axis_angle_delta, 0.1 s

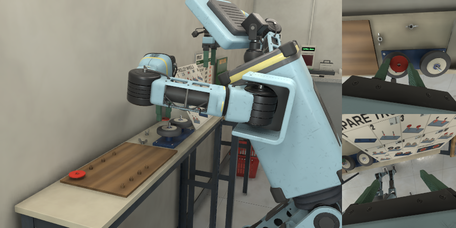R 365 -300 285, 0 0 -100, 0 -100 0, 110. L 453 25 95, 0 0 -100, -27 -96 0, 47. Base. Camera -41 1190 421, 36 -90 -24, -93 -38 2

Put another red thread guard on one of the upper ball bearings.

right position: 0.0 0.0 0.0; rotation: 1.00 -0.03 0.05 0.1
left position: -1.2 -5.1 0.3; rotation: -0.02 0.04 -1.00 6.5; gripper: 3.7
base: 0.0 0.0 0.0
